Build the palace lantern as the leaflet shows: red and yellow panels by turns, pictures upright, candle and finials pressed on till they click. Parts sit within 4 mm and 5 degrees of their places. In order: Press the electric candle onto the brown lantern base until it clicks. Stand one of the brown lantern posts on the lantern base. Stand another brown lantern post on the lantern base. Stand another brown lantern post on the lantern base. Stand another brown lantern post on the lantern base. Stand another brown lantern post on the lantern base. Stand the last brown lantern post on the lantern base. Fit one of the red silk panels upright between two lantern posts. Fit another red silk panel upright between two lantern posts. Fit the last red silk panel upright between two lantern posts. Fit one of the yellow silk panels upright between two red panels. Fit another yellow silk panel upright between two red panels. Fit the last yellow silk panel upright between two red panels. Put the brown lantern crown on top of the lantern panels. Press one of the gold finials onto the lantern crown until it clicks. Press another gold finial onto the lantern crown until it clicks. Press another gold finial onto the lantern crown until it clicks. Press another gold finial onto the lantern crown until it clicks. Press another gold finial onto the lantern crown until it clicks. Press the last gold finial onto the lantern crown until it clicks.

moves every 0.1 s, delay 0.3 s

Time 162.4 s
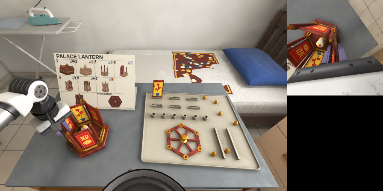C547 R426626317503600497443499418020e413566229 E500547

R503462503
R508461507500499500505
R521470517500498500500
R534481527500497500500
R544491535500495500500
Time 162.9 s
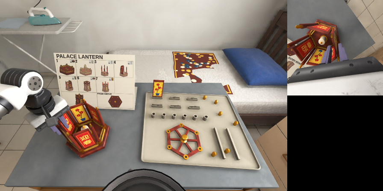C547 R427617317503600497443499418022e414562229 E500547

R547497538500494500497
R547500538501493500500
R547501538501492500500
R547501538501492500500
R548501538501491500500
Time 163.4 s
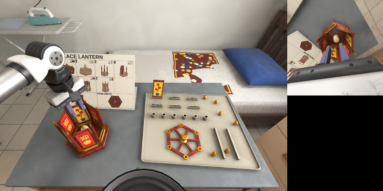C547 R443607331502600497449499414027e414554246 E500547

R548501538501491500500
R547501538501490500500
R547501538501490500500
R547501538501490501500
R547501538501491501500
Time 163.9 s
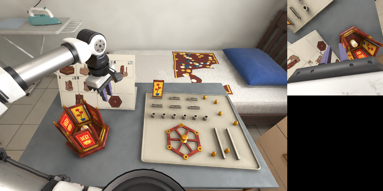C547 R468608350502600498462499407024e419550274 E500547

R547500538501491500500
R547500538501492500500
R547500538501492500500
R547502538501493501500
R546504537501494500500
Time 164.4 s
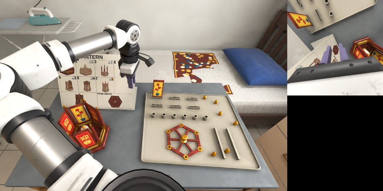C547 R491609369501600499478499402024e433547300 E500547

R544509535501495500500
R538516531501496500500
R526524521
R512528511
R502520504
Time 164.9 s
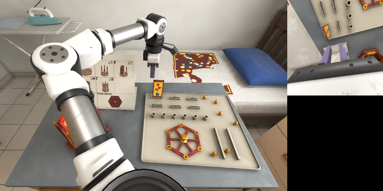C547 R515610387500600499490499400024e454549321 E500547

R500509501
hold
hold
hold
hold
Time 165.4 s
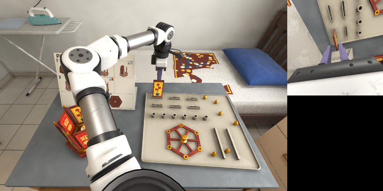C547 R522620393500600500492500400024e461555326 E500547

hold
R500509500500499500500
R500518500
R500525499
R500524500
R500520500
R500514500
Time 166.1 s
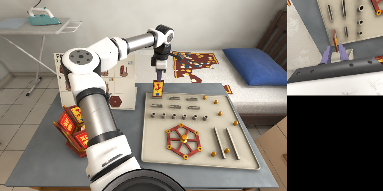C547 R522623393500600500493500400024e461557327 E500547

R499508500
hold
R500500500
R500500500500500500476
hold
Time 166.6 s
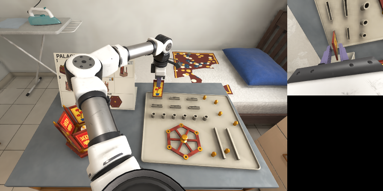C547 R522632393500600500493500400024e461561328 E500547

R500500500
hold
hold
hold
R500498500
R500488500
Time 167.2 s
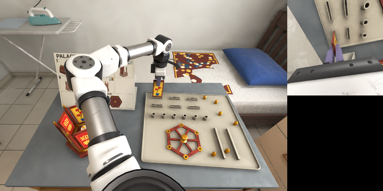C547 R522632393500600500493500400005e460561328 E500547

R500476500
R497464497
R492459492500498500500
R481458482500493500500
R471463473500488500500
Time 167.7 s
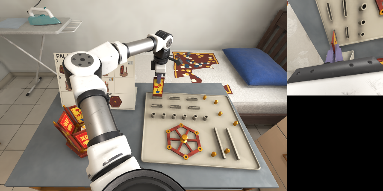C547 R522628393500600500493500400004e461559327 E500547

R466470468500484500500e464485470
R466476469499481500500e466492471
R471482473499482500500e472494474
R477487479499485500500e479496479
R487493487499491500500e488500488
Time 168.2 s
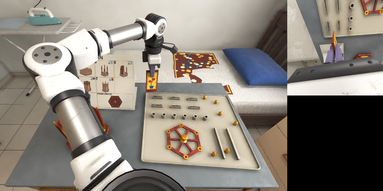C547 R510607382500600501511501401004e450548317 E500547

Re495502496
R500500500500499500500
hold
R500500500
hold
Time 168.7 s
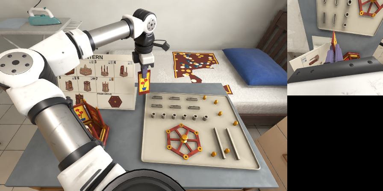C547 R502603374500600500528500404004e440547308 E500547

hold
R493496494500495500500
R486491487500489500500
R480487481500484500500e483502482
R478486479500482500500e481505480
R477487479499481500500e482500477
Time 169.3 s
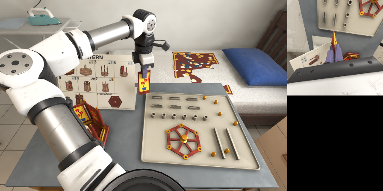C547 R501603374500600500531500405004e440546307 E500547

R477486479499481500500
R478485479500481500500
R478486479500481500500
R478486479500481500500
R477486479499481500500e488498474
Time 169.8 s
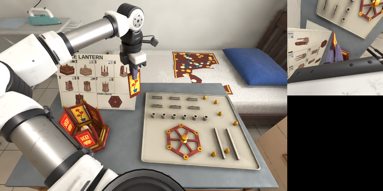C547 R491596364500600500558500419004e431545296 E500547

R477486478499481500500e486506476
R476486478500480500500e487504474
R476485478500480500500
R475484477500481500500
R473483475499481500500
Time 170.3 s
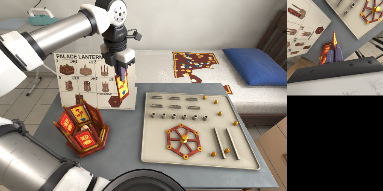C547 R479588353500600500582500442004e424543282 E500547

R471483472499481500500e492498464
R468483469500482500500e492502461
R466487469500484500500
R471498473499488500500
R479512481499492500500
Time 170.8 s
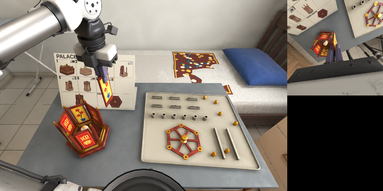C547 R466580341500600500596500474004e420540265 E500547

R489531490
R495546497
R499555500
R500556501
R500556500
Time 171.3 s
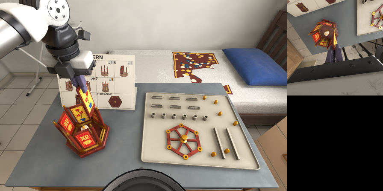C547 R453582330500600500600500492004e417544249 E500547

R500553500
R500543500
R500531500
R500517500
R500507500
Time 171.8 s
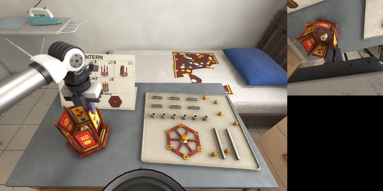C547 R453610329500600500600500492004e413557249 E500547

hold
hold
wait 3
R499505500
R499510500
R499513499501500499500
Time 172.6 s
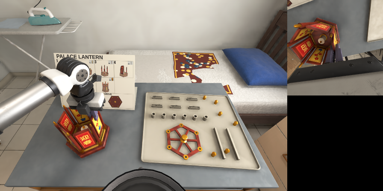C547 R453619329500600500600500492004e412561249 E500547

R499511498503500499500
R500509498
R500507499502500500500
R500505500
hold
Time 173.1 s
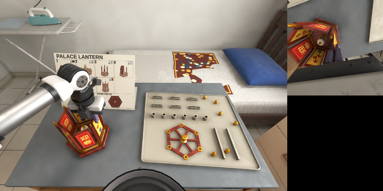C547 R453624329501600502600499492004e412564247 E500547

R500500498
R500500497
R500501498
R500503500499500500500
hold
